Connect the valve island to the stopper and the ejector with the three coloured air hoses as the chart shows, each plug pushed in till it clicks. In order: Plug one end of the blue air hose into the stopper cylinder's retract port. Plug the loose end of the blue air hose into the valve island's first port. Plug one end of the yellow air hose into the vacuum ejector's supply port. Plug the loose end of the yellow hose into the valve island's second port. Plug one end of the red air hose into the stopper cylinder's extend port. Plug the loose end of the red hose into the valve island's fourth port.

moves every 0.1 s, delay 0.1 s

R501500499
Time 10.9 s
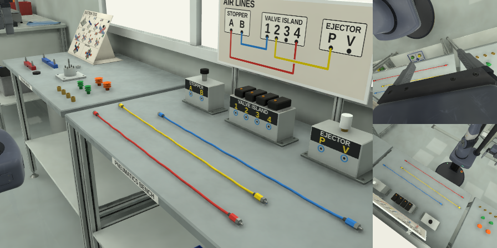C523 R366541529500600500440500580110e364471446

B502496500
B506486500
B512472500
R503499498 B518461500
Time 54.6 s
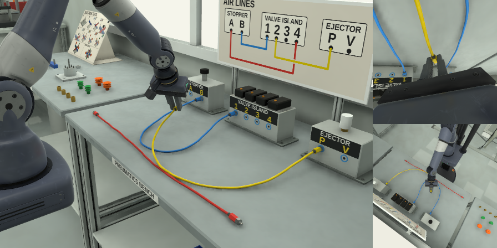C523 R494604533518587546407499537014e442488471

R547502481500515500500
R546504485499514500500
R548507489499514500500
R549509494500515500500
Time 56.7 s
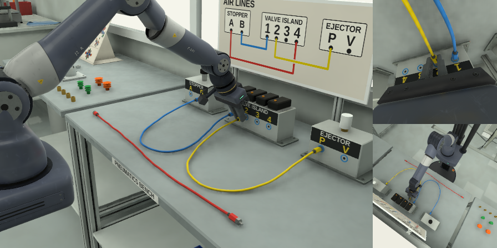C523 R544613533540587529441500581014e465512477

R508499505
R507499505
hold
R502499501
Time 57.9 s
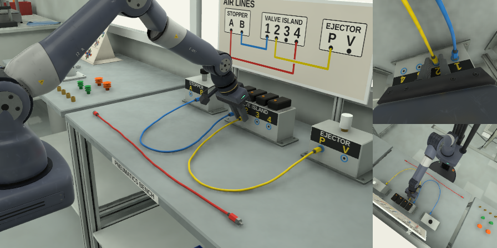C523 R545613533540587529441500581024e465513478

R499497499500500500510
R494489497
R486480495500499500500
R472477497500495500500
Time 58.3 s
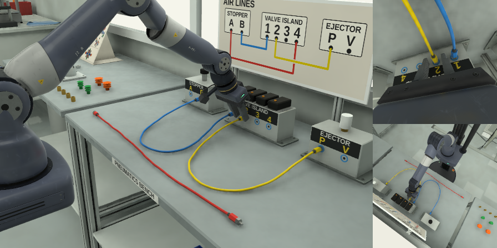C523 R544611533540587529441500581034e464511477

R459479501500490500500
R450485507500485500500
R446490511500483500500
R445494513500482501500
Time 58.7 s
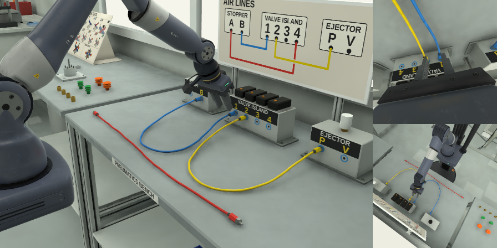C523 R528603534536587535430500572034e455499474

R444496515500482501500
R444498516500482500500
R445499517500482500500
R445501518500482501500
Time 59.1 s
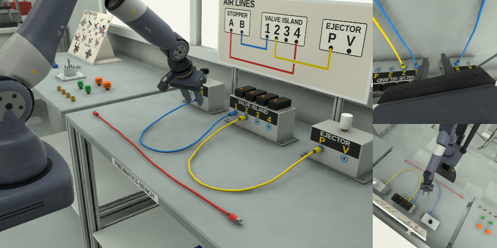C523 R503601540525587543414500551034e444491474

R445502518500482501500
R446502518501482500500
R446502519501482500500
R446503520500482501500
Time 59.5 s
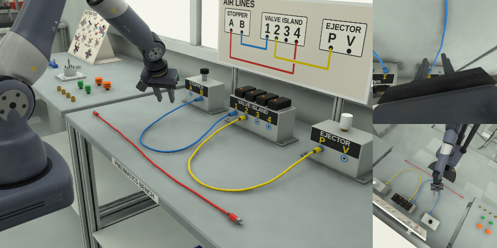C523 R479602548513587548403500526034e436488476

R447505520500483501500
R446506521500482500500
R446505520500482500500
R446506520501482501500
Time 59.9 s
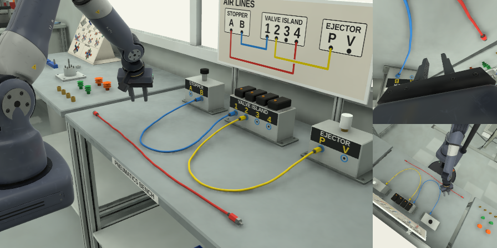C523 R456604557500587550400500499034e429488481

R447507519501482501500
R447509520500482500500
R448510520500482500500
R455511517501483501500
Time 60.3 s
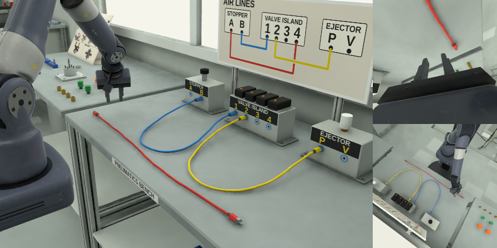C523 R432608566486587548404500472034e422491488

R465511515501483501500
R475511510500484501500
R486510505500488500500
R494506501501493500500
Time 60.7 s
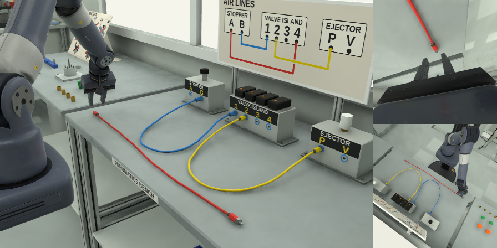C523 R415613573474587543415500448034e418497496

hold
hold
hold
hold
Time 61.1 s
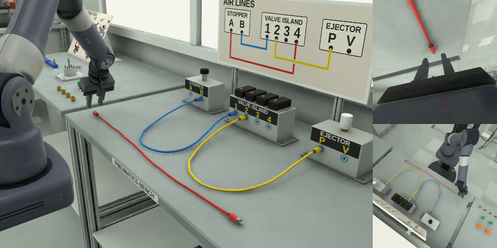C523 R414615574471586541418500443034e418498498

R501506499500500500491
R501514500
R501517500
R500515499
R500512498
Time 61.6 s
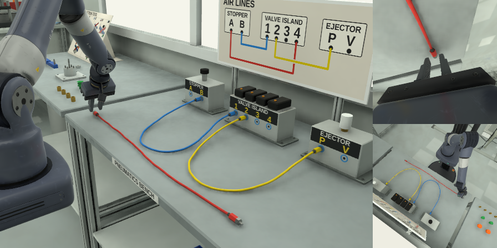C523 R414620574471586541418500443025e419501501

R500508499500500500500
hold
hold
R500500499500500500475
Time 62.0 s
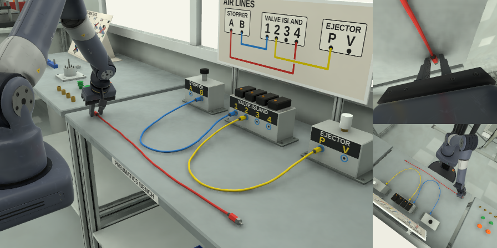C523 R414624574471586541418500443025e419504503

hold
hold
hold
hold
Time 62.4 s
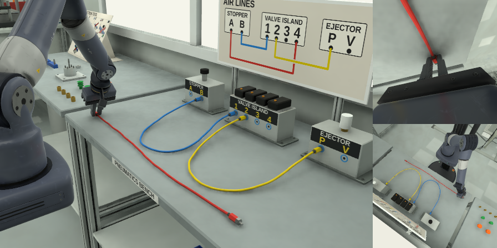C523 R414624574471586541418500443014e419504503

hold
R500495499500502500500
R502487500500505500500
R506479501500509500500
R511475502500514500500
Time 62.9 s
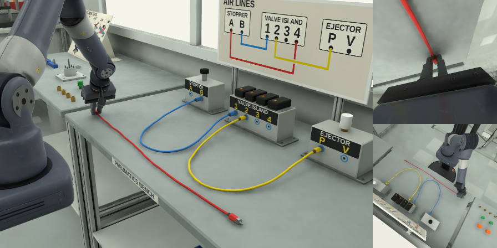C523 R414622574473587542416500446014e419502501

R511479502500513500500
R506489500
R502497499500502500500
hold
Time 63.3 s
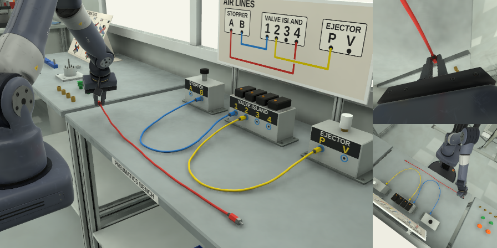C523 R418614575479587546409499460014e417497497

hold
R511494501500505500500
R523489503500511500500
R531486504501516500500
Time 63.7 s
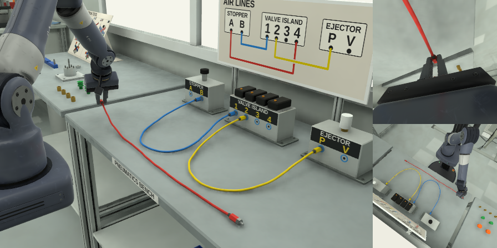C523 R422612575482587547406499465014e418497496

R537485504501518499500
R539486503500518499500
R541489502500519500500
R541492503500519500500
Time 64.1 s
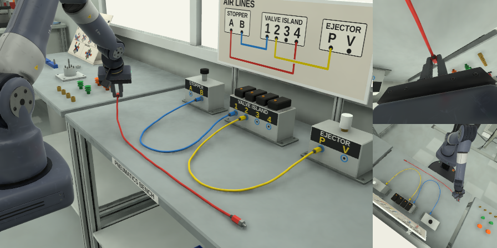C523 R438607578496586550400500492014e421495493

R541494503500519500500
R542496503500519500500
R541499503500519500500
R541501504500519499500
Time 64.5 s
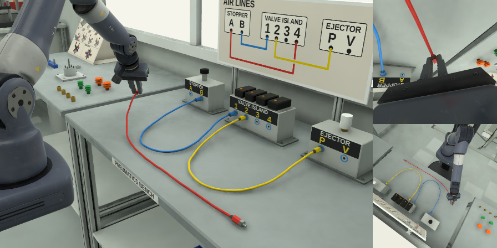C523 R456605580509587549402499520014e426496493

R540503506500519499500
R539504508500519500500
R539506509500519500500
R539508511500519500500
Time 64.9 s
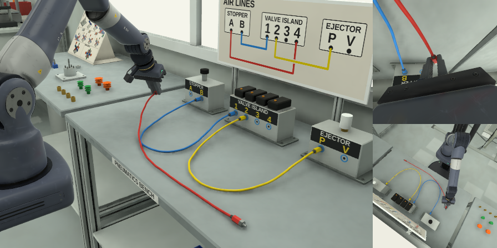C523 R474607583523587544412500548014e431502497

R537509513501519499500
R534509515501519499500
R529509515500518500500
R521507511500517500500
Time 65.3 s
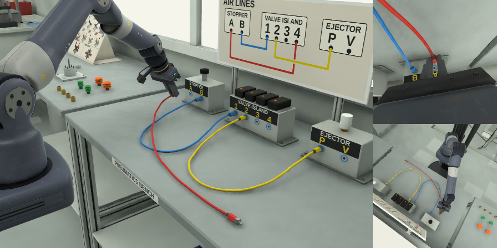C523 R490611590535587535429500571014e437514504

R513504507501514499500
R505500503501507499500
hold
hold
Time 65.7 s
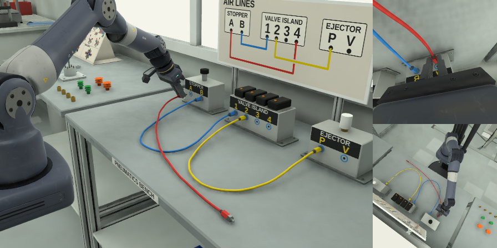C523 R495613593541586530441500581014e438523508

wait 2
R505499501500500501500
R509500503
R510500504
R508499504
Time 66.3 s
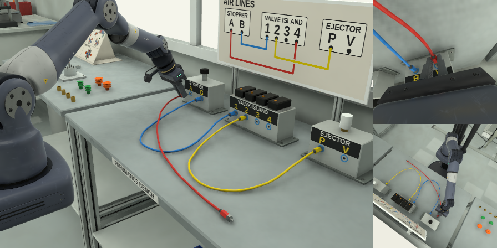C523 R497613594540587529441500581014e439525509

R507498503
R508499504
R508499504
R508499504
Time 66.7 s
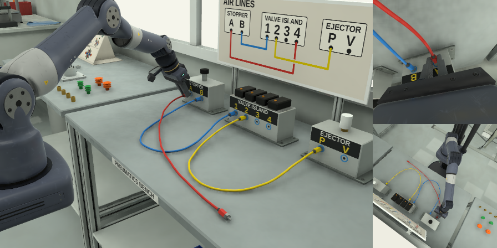C523 R499613596540587529441500581014e441529510

R508499504
hold
R503499501
R499499498
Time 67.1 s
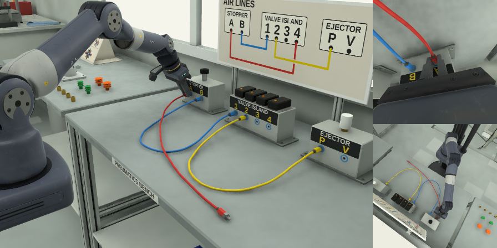C523 R500613596539588528441500581014e442531510

hold
R499498497
hold
hold
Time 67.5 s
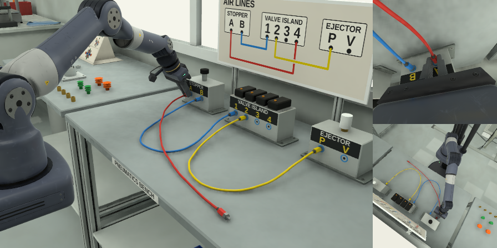C523 R500613596540587530441499581014e441529510

R499498498500500500515
R499498498500500500510
hold
R500499498
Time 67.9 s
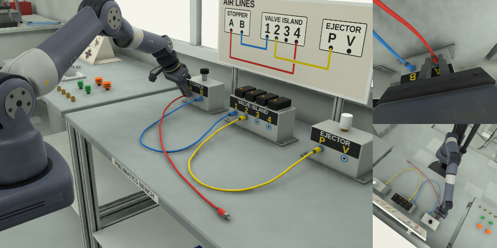C523 R500613596540587530441499581024e441529510

R498494496500501500510
R494484491
R492478480500502500500
R493479465500506500500
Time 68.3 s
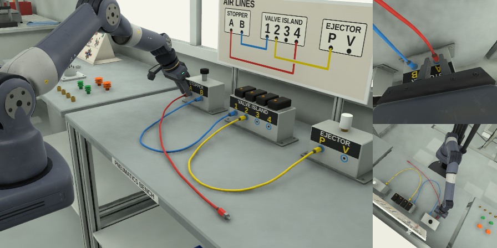C523 R499610594540587529442499581024e440525508

R496483453500510500500
R499487448500512500500
R501492447499513500500
R503495445499514500500
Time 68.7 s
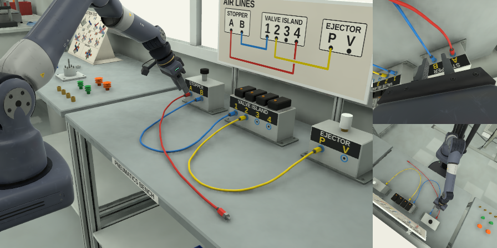C523 R497603576544587524453499588034e437508499

R504496444500514500500
R504497445500514500500
R505498446499514501500
R505499447499514501500
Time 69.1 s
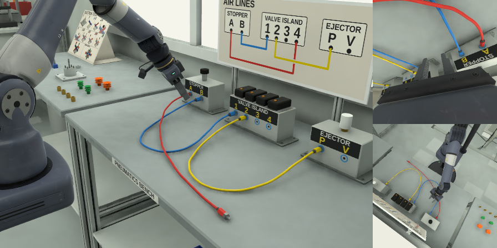C523 R499601552548586514472499596034e436497488

R506500446500514500500
R507500446500514499500
R507500447499514500500
R507501446499515500500
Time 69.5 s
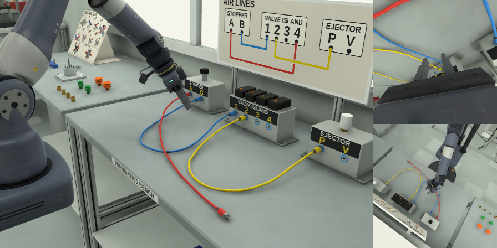C523 R502601529550587504493499600034e437490479

R507502446500514500500
R507502447500514500500
R507502446500514500500
R507502447499514500500
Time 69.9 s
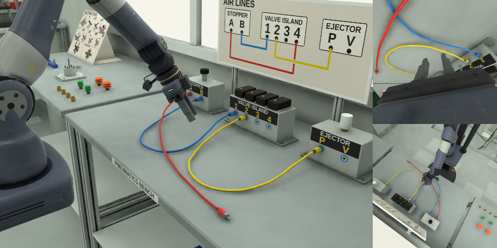C523 R505602505549587493515499599034e438486471

R507503447499514500500
R508503448500513500500
R508503448500513500500
R507504447499514500500
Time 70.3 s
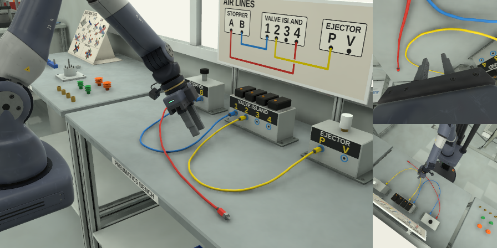C523 R509604482547587483535499594034e441484463

R507504448499514500500
R508505448499514499500
R509506447500514499500
R508507446500514500500
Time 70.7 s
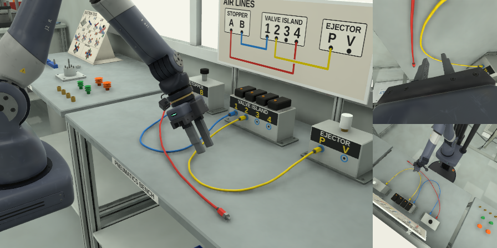C523 R513606459542587473554500584034e446484455

R508507446499514500500
R509508448499514500500
R509509452500514500500
R508510457500514500500
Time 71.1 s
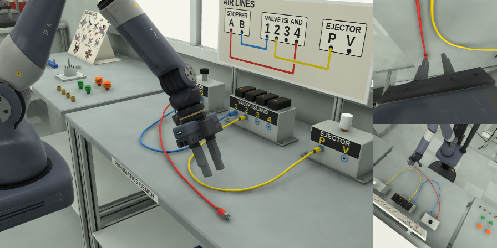C523 R517610435535587465571500570034e453487446

R506511467499513500500
R504511477499511499500
R502508488499507499500
R500503496500503500500
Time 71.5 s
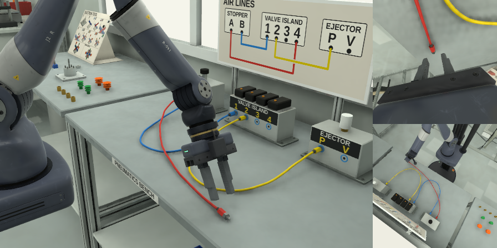C523 R520614420528587458583500555034e460491440

R499499500500501500500
R499499500
hold
R500503500500500500491
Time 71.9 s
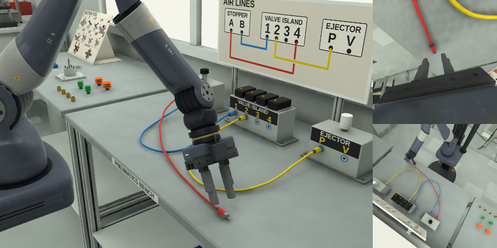C523 R520615419526586457585500553034e461492440

R500510500
R499515500
R499516500500501500500
R499514500
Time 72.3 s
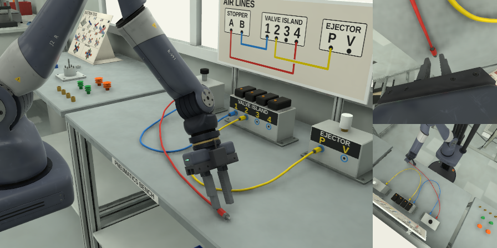C523 R520619419526586457585500553025e464495440

R500510500
R499505500
R499502500
hold
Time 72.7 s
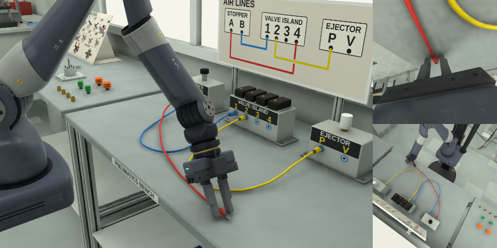C523 R520624419526586457585500552025e467498441

hold
R499500500500500500475
hold
hold
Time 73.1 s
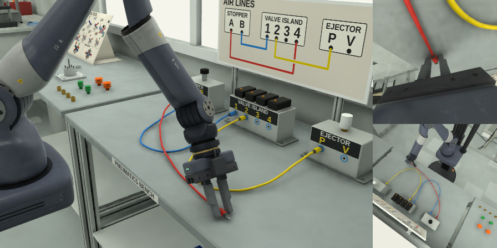C523 R520624419526586457585500552017e467498441

hold
hold
hold
R500495500500498500500
R500487501500495500500
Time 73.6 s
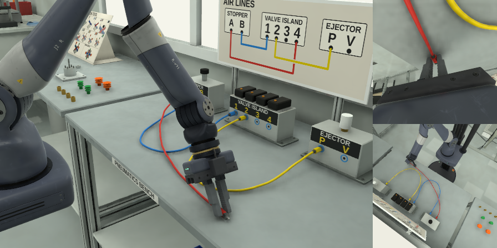C523 R520624419526586457585500552014e467498441

R502479505500491500500
R504475511500486500500
R504479512500487500500
hold
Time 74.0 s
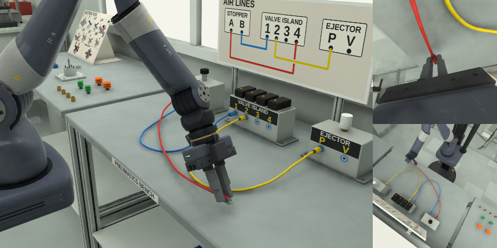C523 R521615423533586462576500565014e461492440

R500498501
hold
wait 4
R499500500500499500500
hold
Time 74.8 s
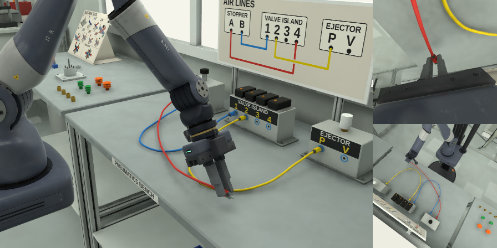C523 R521614424534586463574500567014e459490440

R500499500
hold
R500499502
R503495511501495500500
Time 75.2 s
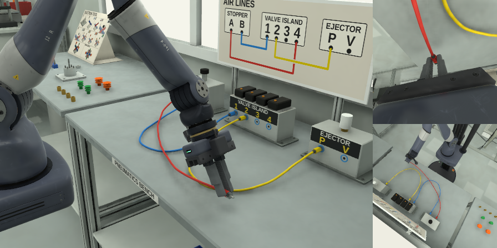C523 R521614424534586463573500568014e459490440

R506490521501489500500
R509487530500485500500
R511487538500483500500
R511488541500482500500
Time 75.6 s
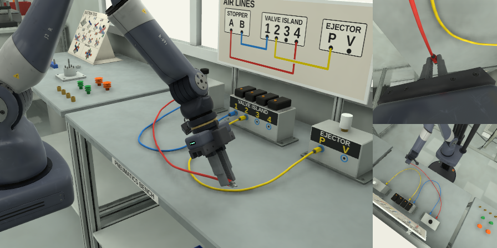C523 R524610432539587469563500578014e456489443

R510490542500482500500
R510492544501482500500
R510494543501482500500
R510496544501481500500
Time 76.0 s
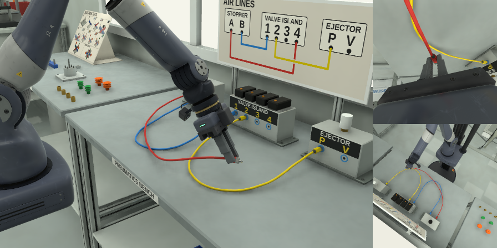C523 R529606451546587480540500592014e453488449

R509498543501482500500
R510499542500482500500
R511499542500482499500
R512501541501482500500
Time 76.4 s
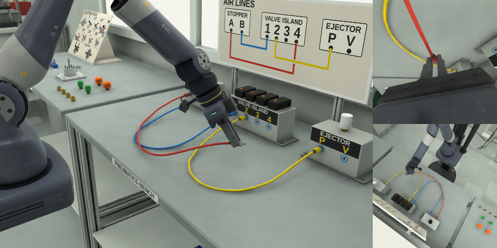C523 R533605471549587494512500599014e454489454

R514503542501482500500
R516505541500482500500
R518506539500482500500
R521507537501481500500
